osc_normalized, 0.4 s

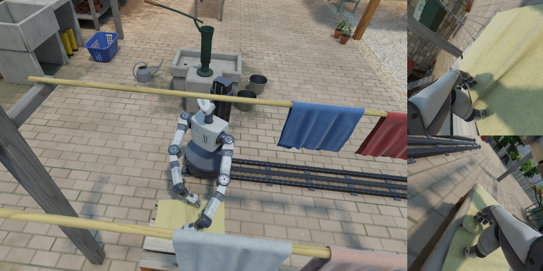R 533 237 269, 6 9 -99, -51 86 5, 74, tips 15 2 124, 21 91 126, 4 91 126, -13 92 122, -27 93 108. L 745 358 269, 17 5 -98, -51 86 -5, 67, tips 15 -6 125, 21 -88 125, 4 -88 126, -12 -89 121, -28 -90 109. Base. Camera 1311 827 2065, -57 -39 -72, -60 80 4

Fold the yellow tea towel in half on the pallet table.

[0.001, 0.000, -0.021, 0.000, 0.000, 0.000, -0.55, 0.000, 0.000, 0.000, 0.000, 0.000, 0.000, 0.000, 0.000, 0.000, 0.000, 0.000, 0.000, 0.000, 0.000, 0.000, 0.006, 0.007, -0.035, 0.000, 0.000, 0.000, -0.41, 0.000, 0.000, 0.000, 0.000, 0.000, 0.000, 0.000, 0.000, 0.000, 0.000, 0.000, 0.000, 0.000, 0.000, 0.000, 0.000, 0.000, 0.000]
